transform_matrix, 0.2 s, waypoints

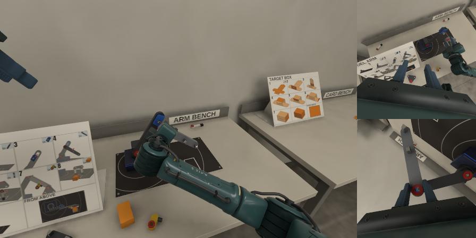R 595 47 219, 95 -8 -29, -20 58 -79, 32. L 410 289 462, 57 -5 -82, -27 -95 -14, 43. Base. Head 0 30. Camera 120 0 545, 87 0 -50, 0 -100 0
right matrix: -0.233 -0.196 0.952 0.595 -0.808 0.584 -0.078 0.047 -0.541 -0.787 -0.295 0.219; gripper: 0.032
left matrix: 0.773 -0.274 0.572 0.410 -0.302 -0.952 -0.049 0.289 0.558 -0.135 -0.819 0.462; gripper: 0.043
base: 0.000 0.000 0.000
head: 0.002 0.524

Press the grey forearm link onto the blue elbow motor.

right matrix: -0.229 -0.193 0.954 0.607 -0.808 0.584 -0.076 0.053 -0.542 -0.788 -0.290 0.221; gripper: 0.000
left matrix: 0.773 -0.274 0.572 0.410 -0.302 -0.952 -0.049 0.288 0.558 -0.135 -0.819 0.461
base: 0.001 0.000 0.000
head: 0.001 0.514
